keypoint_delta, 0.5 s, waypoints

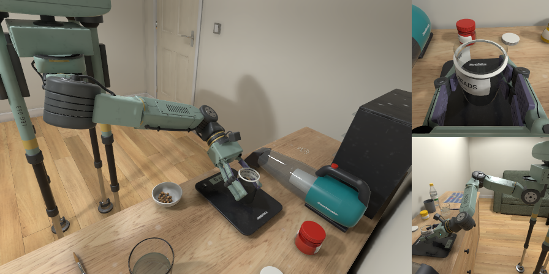R 160 409 453, 55 44 -71, -80 1 -60, 57. Camera 482, 5 50 86, 99 -11 0

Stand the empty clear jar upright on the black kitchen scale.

R501511500486501490513499510
